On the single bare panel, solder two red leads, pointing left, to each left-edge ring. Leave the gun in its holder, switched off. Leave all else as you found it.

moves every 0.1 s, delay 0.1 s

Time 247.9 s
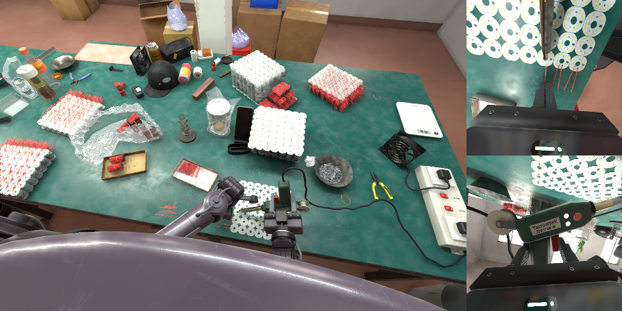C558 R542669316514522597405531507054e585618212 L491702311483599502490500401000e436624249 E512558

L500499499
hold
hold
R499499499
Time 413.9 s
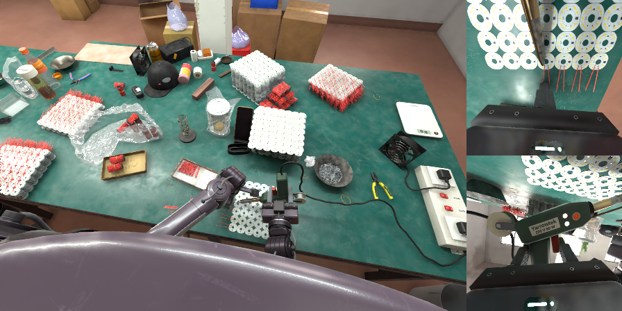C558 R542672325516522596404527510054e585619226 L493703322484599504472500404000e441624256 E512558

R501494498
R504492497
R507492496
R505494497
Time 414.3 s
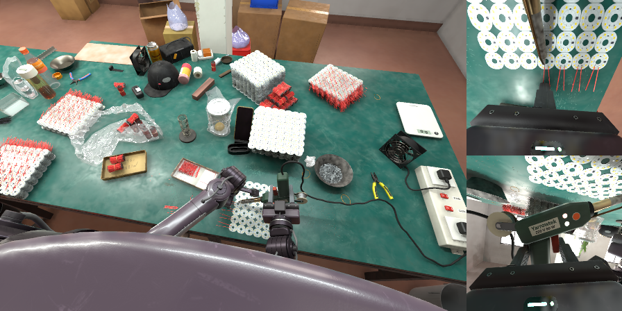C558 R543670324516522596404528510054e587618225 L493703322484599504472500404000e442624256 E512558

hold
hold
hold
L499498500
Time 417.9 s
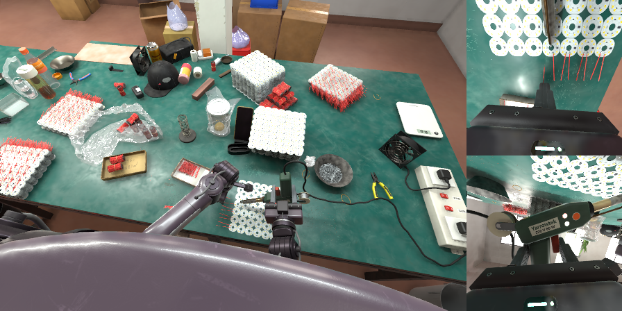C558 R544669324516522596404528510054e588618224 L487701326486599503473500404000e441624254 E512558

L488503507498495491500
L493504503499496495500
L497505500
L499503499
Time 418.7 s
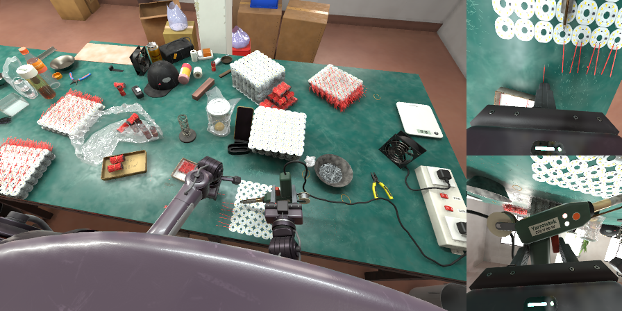C558 R544669324516522596404528510054e588618224 L483704329499600500480499402001e446625250 E512558

hold
hold
hold
hold
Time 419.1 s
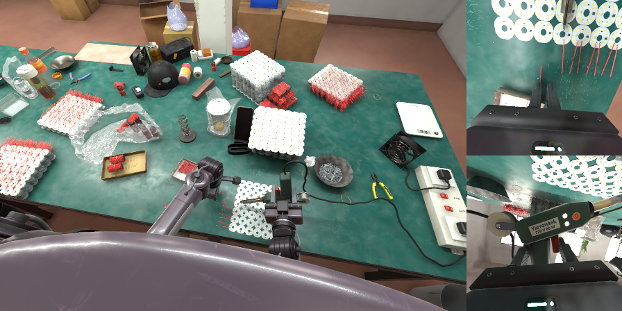C558 R544669324516522596404528510054e588618224 L483704329498600500480499402010e446625250 E512558

L500498499
L500495499
L499492499
L499494499
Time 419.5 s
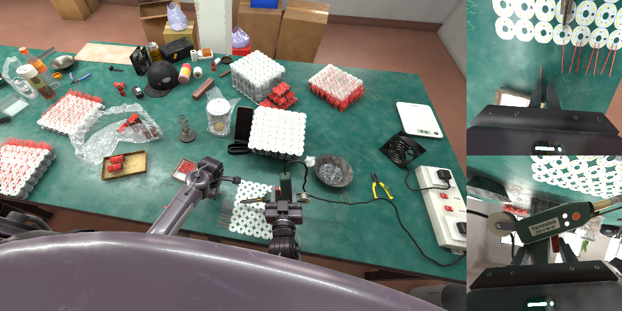C558 R544669324516522596404528510054e588618224 L483703329498600500480499402010e446625249 E512558

hold
hold
hold
R511503499495504504500
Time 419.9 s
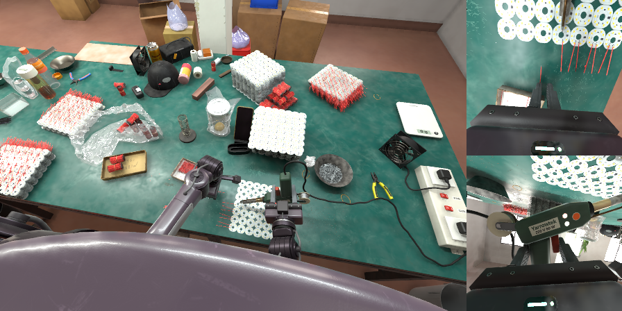C558 R544669324516522596404528510054e588618224 L483702329498600500480499402010e446625249 E512558

R522506499490508508500
R524507497489509509500e514493498
R524507496489509509500e515492499
R523507495489509509500
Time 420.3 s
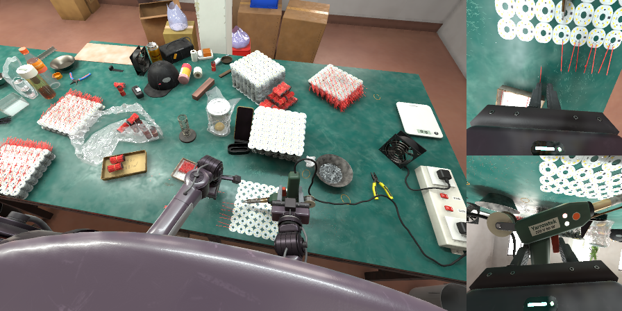C558 R553672323523538590403518517054e594615223 L483702329498600500480499402010e446625249 E512558

R522507494489509509500
R521507493488509509500
R521507492488509509500
R520508491489509509500
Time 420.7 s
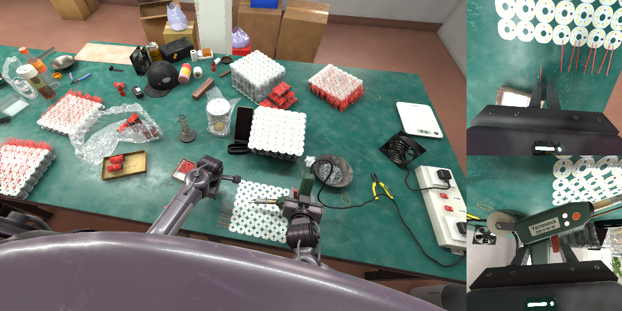C558 R563676321528554579404510527054e598612221 L483702329498600500480499402010e446625249 E512558

R518510491489509509500
R517510490489509509500
R516510488489509509500
R515510487488509509500
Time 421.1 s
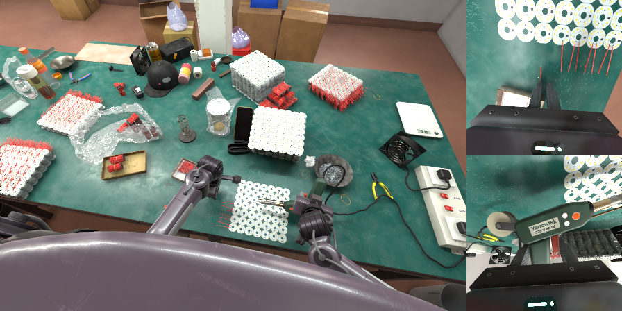C558 R571681317529571564408502540054e603608217 L483702329498600500480499402010e446625249 E512558

R515511487488509509500e497500484
R513511486489509510500e489505483
R512512484489508509500e480511483
R512512483488508509500e472515485
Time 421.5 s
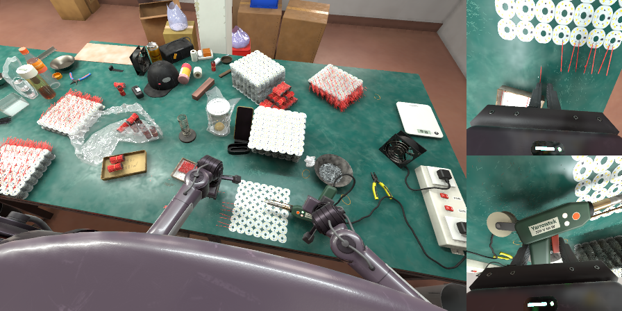C558 R578687312525585546415497553054e601608210 L483702329498600500480499402010e446625249 E512558

R512511483488509509500e467517490
R512512483488510509500e463518496
R511513484489509509500e461519504 L499499500
R509512484489509509500e461518510
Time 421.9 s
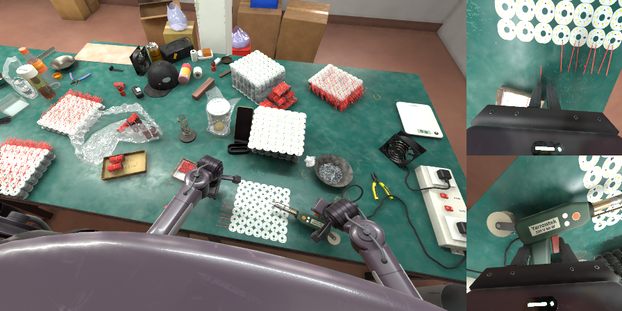C558 R584693305518595526424496565054e587615205 L483702329498600500480499402010e446625249 E512558

R508511482488509509500e462516516
R506510482488509510500e465513521
R504510483489509509500
R501510490493505505500
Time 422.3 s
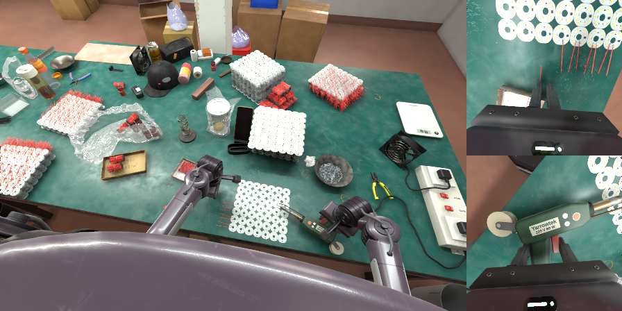C558 R589699297505600507434498575054e571622210 L483702329498600500480499402010e446625249 E512558

R499510496
R500507499
R500504499500500500534 L499498499
R500501499 L499492499
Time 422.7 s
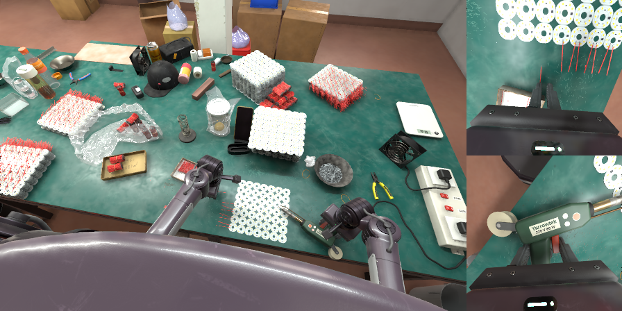C558 R589704294501600501438500578054e569623213 L483702329498600500480499402010e446625249 E512558

L499487499501501499500
L500490500502507496500
R501499498 L500495500504513494500
R501489498 L501496500505516493500e501500490
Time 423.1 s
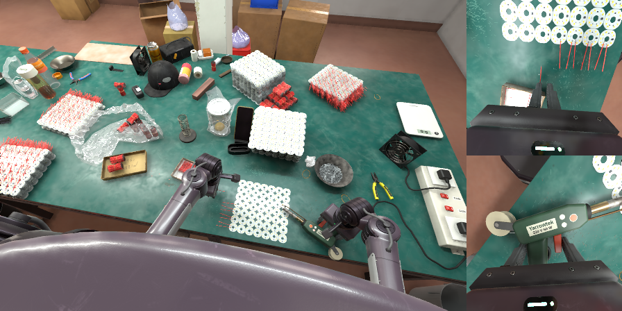C558 R589704295501600501438500578078e570623213 L483698329501600501476501403010e446625246 E512558

R500476499 L501497499505516492500
R499471500 L500497500505516492500
R496471500500500500467 L500497500505516492500
R485470503 L501497501505516492500
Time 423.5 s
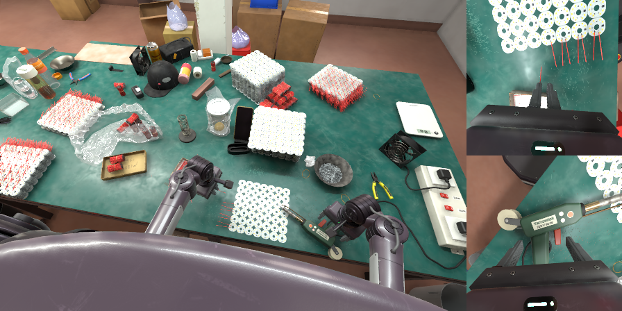C558 R589696295501600501438500578088e563624214 L483697329514599507454513412010e448624242 E512558

R475471506 L500498500505515493500
R482482504 L500498500503509495500
R493494501e497500510
Re502501513
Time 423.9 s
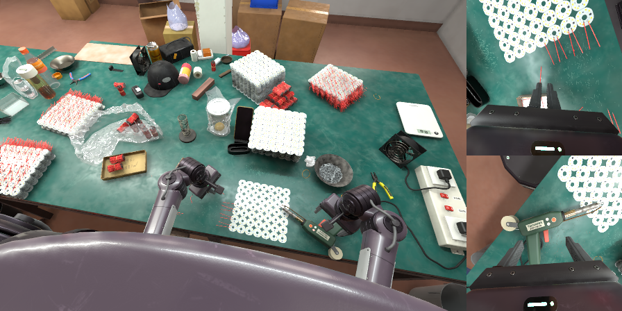C558 R583684296501600501438500578080e553624216 L484696329525596510439524425010e452624240 E512558

R501500500500500501460
R487500503502498504467e495500510 L500499499501504498500
R465499509505493509500e486499510 L500497499503511495500
R453498512507490512500e480498508 L500496500505515493500
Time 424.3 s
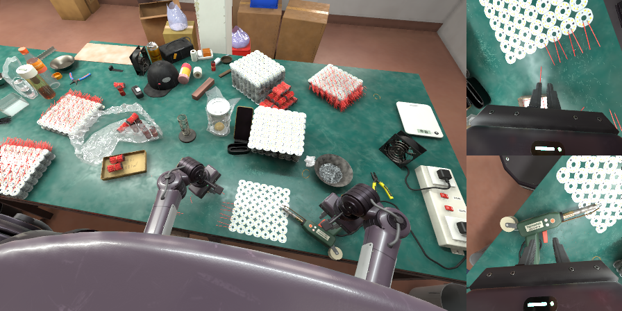C558 R580685297498600502437497577027e551624221 L483696329527596510437525427010e453624240 E512558

R451498514508490512500e483498509 L501496500505516492500
R452498514508490513500e493500508 L501497499505516492500
R452499513508490513500e499500504 L502496499505516492500
R452499514508490513500 L501496499505516492500e500500519
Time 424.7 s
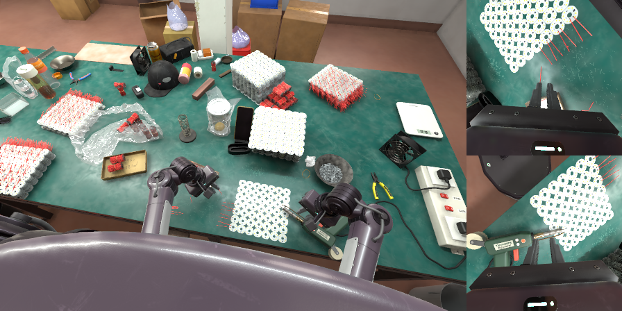C558 R559684303479597512428476565022e546624224 L484694330540591509425538446010e458624244 E512558

R452498514508490513500 L500496499505515492500e496501521
R450496516508490513500e500500506 L499496499504515492500
R450496517508489513500e503500508 L499496498504516492500
R465498512506492509500e504500506 L499496498503512495500
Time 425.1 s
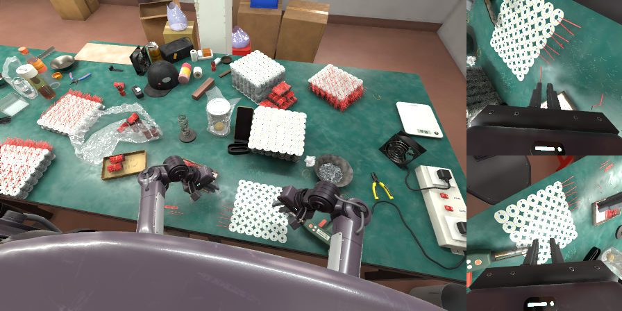C558 R536683310458589518426455549022e545624224 L484693329553585504420551468010e456624252 E512558

R486499504503497504500e503501502 L500498499502505498500
Re502501501
R501499498
hold
